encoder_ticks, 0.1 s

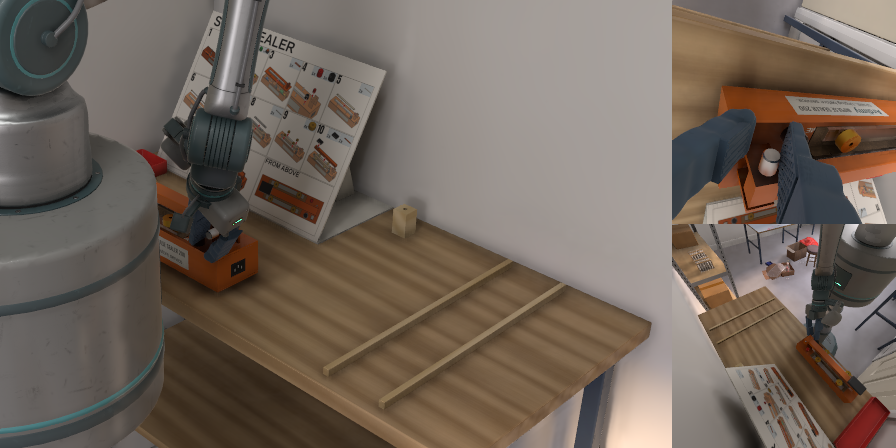R joints -13 64 132 140 43 -138, 386 190 87, 19 48 -85, -15 87 46, 24. Torso joints 404. Base. Camera -418 -1043 895, 58 67 -47, 77 -64 4
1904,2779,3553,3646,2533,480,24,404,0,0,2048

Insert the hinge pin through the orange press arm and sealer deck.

1904,2779,3553,3646,2533,481,22,404,0,0,2048
